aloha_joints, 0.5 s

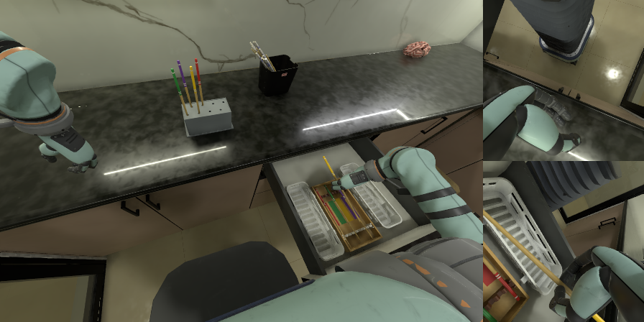R joints -22 52 29 116 120 -100 -68, 288 -446 167, 29 -15 -94, -1 99 -16, 0, tips 15 30 90, 16 46 91, 5 37 58. L joints 93 72 -67 120 -132 130 92, 429 268 378, 22 74 -63, 24 59 77, 21, tips 13 -23 104, 17 -56 106, 3 -56 105. Torso joints 196. Base. Camera 161 -23 681, 50 -19 -84, -28 -96 5
[1.628, 1.255, -1.172, 2.092, -2.309, 2.268, 1.605, 0.26, 0.013, -0.023, 0.104, 0.017, -0.056, 0.106, 0.003, -0.056, 0.105, -0.382, 0.908, 0.504, 2.025, 2.090, -1.739, -1.193, 0.00, 0.015, 0.030, 0.090, 0.016, 0.046, 0.091, 0.005, 0.037, 0.058, 0.196, 0.000, 0.000, 0.000]

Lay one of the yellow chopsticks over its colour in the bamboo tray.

[1.624, 1.253, -1.174, 2.090, -2.312, 2.265, 1.607, 0.26, 0.013, -0.023, 0.104, 0.017, -0.056, 0.106, 0.003, -0.056, 0.105, -0.339, 0.856, 0.430, 1.608, 2.035, -1.834, -1.411, 0.00, 0.015, 0.032, 0.090, 0.016, 0.044, 0.090, 0.005, 0.037, 0.057, 0.197, 0.000, 0.000, -0.001]
